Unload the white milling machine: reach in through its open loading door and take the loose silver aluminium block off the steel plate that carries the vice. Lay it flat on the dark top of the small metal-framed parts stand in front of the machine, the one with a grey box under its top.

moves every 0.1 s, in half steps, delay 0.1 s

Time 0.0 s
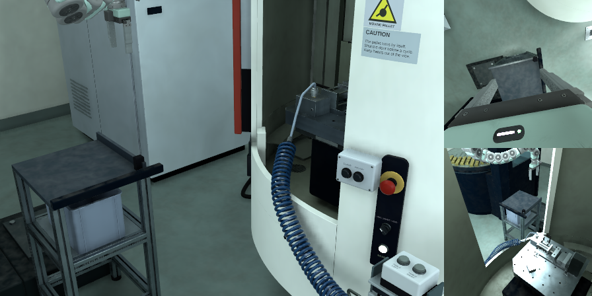C525 R403624728500600500561500421110e407557674

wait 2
R504502501
R513504502500500498500
R521506502502500498500
R529506505501498496500
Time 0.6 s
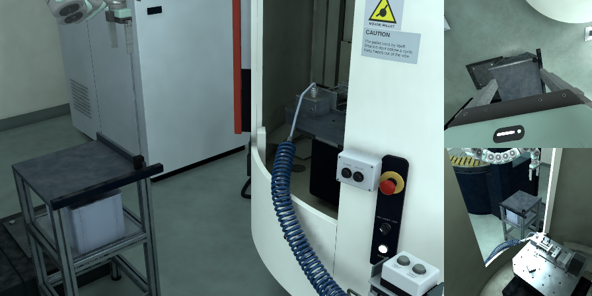C525 R405625728501600500561500421110e407558675

R538508505501498496500
R544510508503500493500e528516499
R554514504503500493500e535518500
R560516505503498493500e538520499
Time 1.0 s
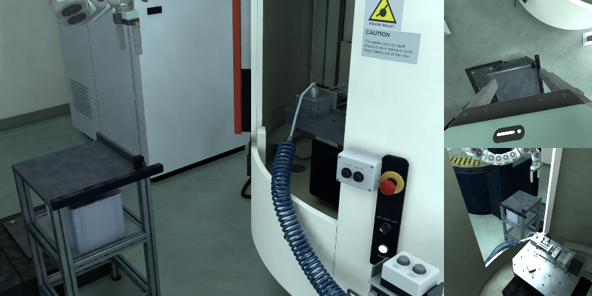C525 R413627729505600501561498421110e411559675

R564516506503496493500e540520496
R574518504502498491500e540522496
R580522501502498491500e544524494
R585522496502498489500e549528489
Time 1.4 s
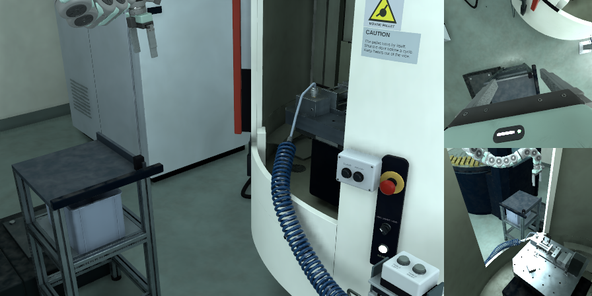C525 R427630730510599503563496422110e419564674

R590524493504498489500e553530488
R592524493504496491500e557530481
R595526488502498491500e555530479
R599524483502498491500e559534479
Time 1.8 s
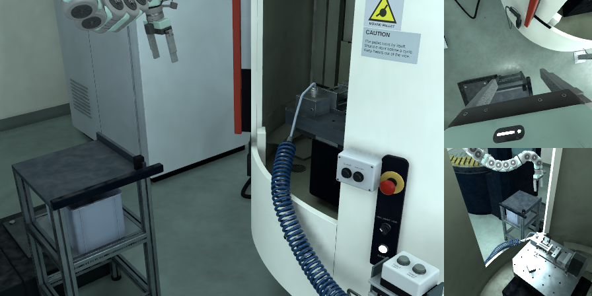C525 R446635729517598505564493423110e430569672

R598526477504498491500
R603524472504498491500
R598528467502498491500
R599524463502498491500
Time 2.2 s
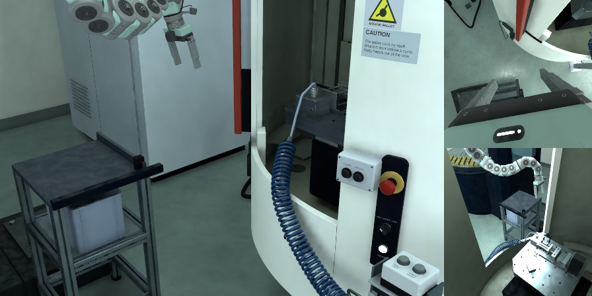C525 R467641724523597507564490424110e442575666

R598522459505500493500
R597520453507502493500
R594520448505502493500
R592518446505502493500
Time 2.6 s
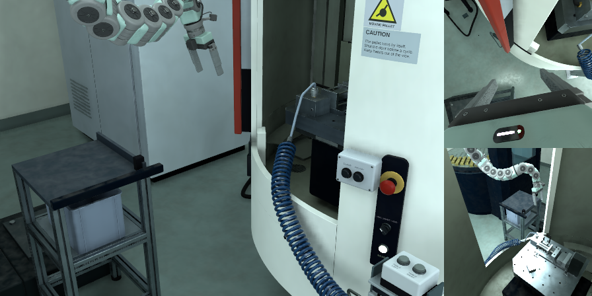C525 R487645715528596510564489424110e454580656

R589512444507502495500
R586510437509504494500
R583506435509506494500
R579506432509506494500
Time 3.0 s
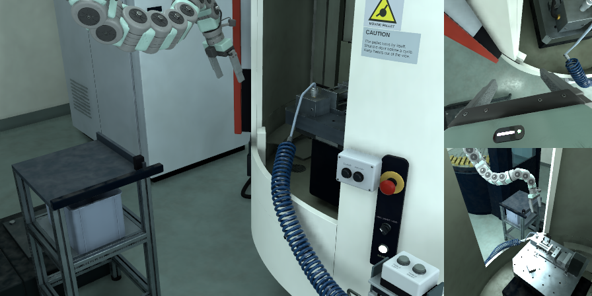C525 R506648703532594513561490422110e466583642

R576500431509508494500
R574496427509508492500e487600464
R573494423509510492500e457620488
R580474418515514491500e458600482
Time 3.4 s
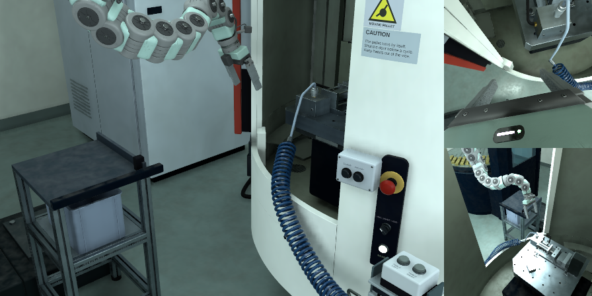C525 R518652689536592515559490420110e473587628

R607446398520522488500e474562462
R608446384518526488500e488534449
R587464390514522489500e498520447
R560482409509516492500e497516454
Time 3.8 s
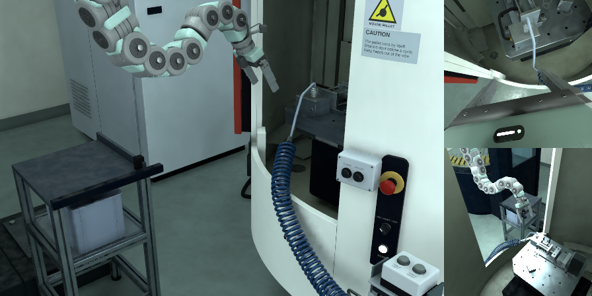C525 R535645671544588519548495413110e469601621

R548486418507514493500e497512460
R544482420504514491500e495510462
R538482424504514491500e495508464
R535482424505514493500e494508469
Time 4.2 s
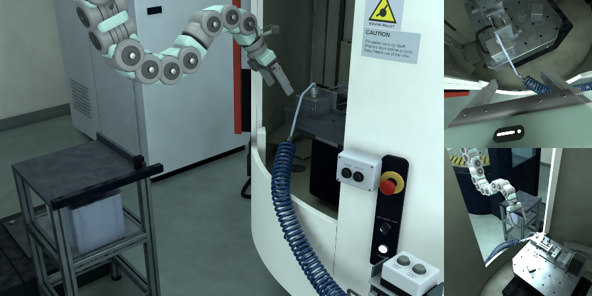C525 R544641654550584519539497408110e468603612

R531484427505514493500e493506473
R526486434505512493500e494506477
R521488441503510493500e494504479
R516488446503510495500e495504483
